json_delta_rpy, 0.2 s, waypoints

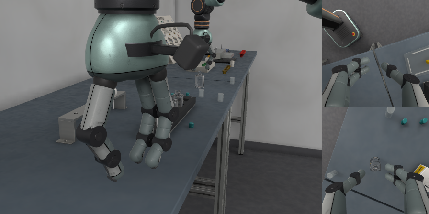R 282 -708 939, 0 0 -100, 96 29 0, 45, tips 0 -32 145, 12 30 147, -12 30 147. L 421 332 1013, 0 0 -100, 60 80 0, 26, tips 0 22 146, 12 -21 146, -12 -21 147. Base. Camera 374 656 1164, 5 -96 -28, -100 -5 0

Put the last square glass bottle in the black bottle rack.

{"right": {"position": {"x": 0.0, "y": 0.5, "z": -22.3}, "thumb": {"thumb_x": 0.0, "thumb_y": -0.1, "thumb_z": 0.0}, "index": {"index_x": 0.0, "index_y": 0.1, "index_z": -0.1}, "middle": {"middle_x": 0.0, "middle_y": 0.1, "middle_z": -0.1}}, "left": {"position": {"x": 0.1, "y": 0.1, "z": 0.0}, "rotation": {"roll": -0.1, "pitch": 0.0, "yaw": 0.0}, "grip": 0.21, "thumb": {"thumb_x": 0.0, "thumb_y": 0.5, "thumb_z": -0.1}, "index": {"index_x": 0.0, "index_y": -0.1, "index_z": -0.1}, "middle": {"middle_x": 0.0, "middle_y": -0.6, "middle_z": 0.1}}, "base": {"forward": 0.0, "left": -0.1, "turn_left": 0.0}}
